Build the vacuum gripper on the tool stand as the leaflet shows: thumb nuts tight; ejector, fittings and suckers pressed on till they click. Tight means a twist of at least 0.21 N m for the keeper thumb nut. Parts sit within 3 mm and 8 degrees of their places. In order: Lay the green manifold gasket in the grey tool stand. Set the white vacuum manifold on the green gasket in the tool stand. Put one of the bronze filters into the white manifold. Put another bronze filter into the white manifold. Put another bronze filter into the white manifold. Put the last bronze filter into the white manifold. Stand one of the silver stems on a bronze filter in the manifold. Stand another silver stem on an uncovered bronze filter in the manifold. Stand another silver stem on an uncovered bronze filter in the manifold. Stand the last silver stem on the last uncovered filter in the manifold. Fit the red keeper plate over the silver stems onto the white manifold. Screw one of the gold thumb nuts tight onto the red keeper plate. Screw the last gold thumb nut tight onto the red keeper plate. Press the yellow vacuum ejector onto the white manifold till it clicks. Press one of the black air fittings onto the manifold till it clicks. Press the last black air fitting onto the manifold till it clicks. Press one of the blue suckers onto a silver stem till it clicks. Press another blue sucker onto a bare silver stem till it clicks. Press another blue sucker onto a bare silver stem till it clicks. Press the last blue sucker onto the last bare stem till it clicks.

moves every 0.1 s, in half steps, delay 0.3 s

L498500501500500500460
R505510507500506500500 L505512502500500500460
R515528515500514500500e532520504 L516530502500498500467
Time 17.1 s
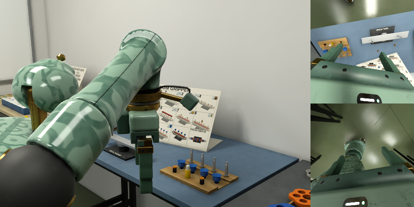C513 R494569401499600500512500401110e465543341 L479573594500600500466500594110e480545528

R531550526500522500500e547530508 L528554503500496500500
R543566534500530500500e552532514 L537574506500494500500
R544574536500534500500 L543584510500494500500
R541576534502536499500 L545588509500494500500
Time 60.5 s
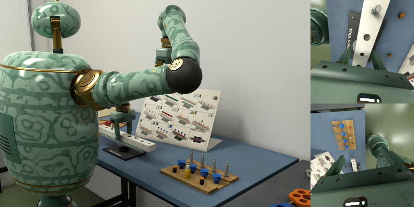C513 R513553536500600500439500421110e518533473 L463629630501600500574499567056e402580671

E362520
E373519
E396515
E430510
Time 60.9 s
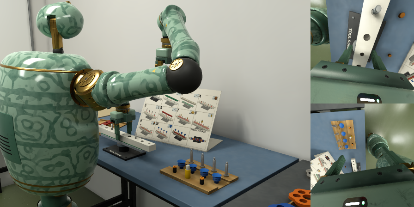C513 R513553536500600500439500421110e518533473 L463629630501600500574500567056e402580671

hold
hold
hold
hold
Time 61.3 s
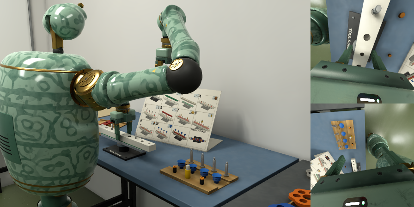C513 R513553536500600500439500421110e518533473 L463629630501600500574499567056e402580671

hold
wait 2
L499476499
L499452499
L500440500
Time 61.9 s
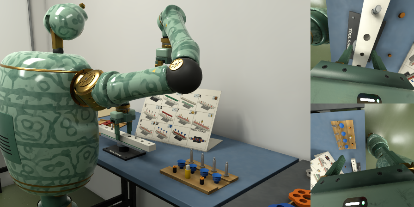C513 R513553536500600500439500421110e518533473 L463629630501600500574499567056e402580671

L504436501500500500480
L519434506e524452503
L536438511e531458496
L562458518e545474484
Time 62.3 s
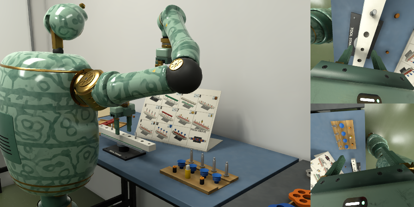C513 R513553536500600500439500421110e518533473 L463622630501600500574499567056e403573672

L583486525e554494471
L589522527501500501500e555520461
L585552526
L573574524
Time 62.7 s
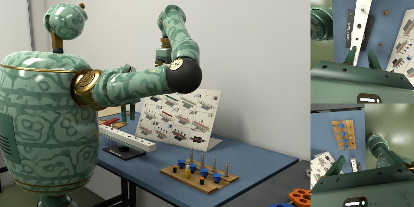C513 R513553536500600500439500421110e518533473 L471608633501600500574499567036e410565672

L562586521
L550592516
L540590512
L524572509
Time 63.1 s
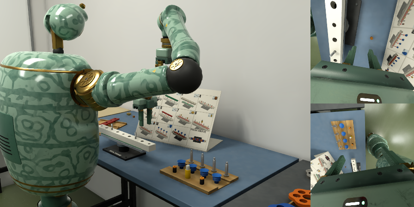C513 R513553536500600500439500421110e518533473 L490617638499600499574501567036e421571662

L512550505
L503528503501500499500
L500512500
hold
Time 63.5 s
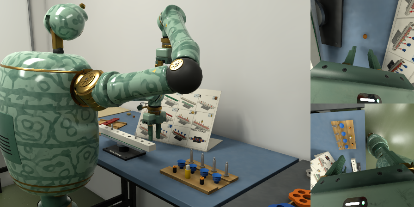C513 R513553536500600500439500421110e518533473 L499635641499600499574501567036e427581652

L500502500
hold
hold
hold
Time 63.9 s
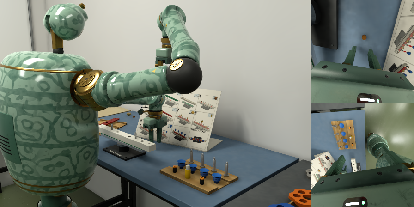C513 R513553536500600500439500421110e518533473 L500639641500600500574500567036e427582651

L489504509
L478508518
L474512522
L476512524
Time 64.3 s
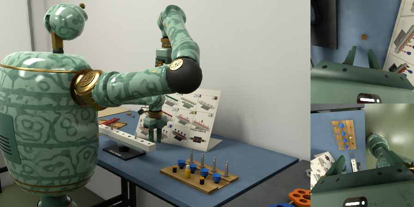C513 R513553536500600500439500421110e518533473 L500639641500600500574500567036e427582650

L482516516
L490518508
L494512503
L496504502
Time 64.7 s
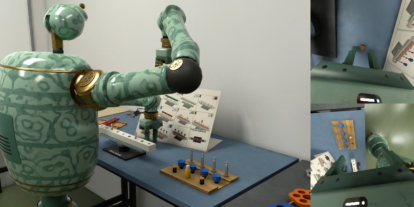C513 R513553536500600500439500421110e518533473 L494642646500600500574500567036e422584654

L499502501
hold
hold
L499498499500500500464
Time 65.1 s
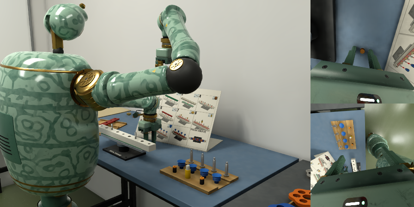C513 R513553536500600500439500421110e518533473 L493645647500600500574500567036e421586655

hold
hold
hold
hold
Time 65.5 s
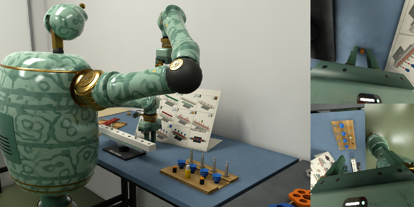C513 R513553536500600500439500421110e518533473 L494645647500600500574500567014e421586655

hold
L500478497
L498456493
L498436482
L496424469
L494416459
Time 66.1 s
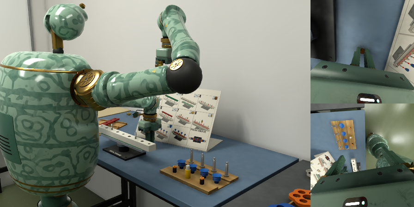C513 R513553536500600500439500421110e518533473 L494643647500600500574500567012e421585655

L494414451
L493418439
L491424430
L489432423
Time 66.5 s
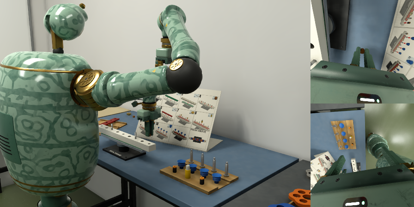C513 R513553536500600500439500421110e518533473 L493627641501600500574499567012e422578659

L488442416
L487468410
L486496409
L488526424e521522471
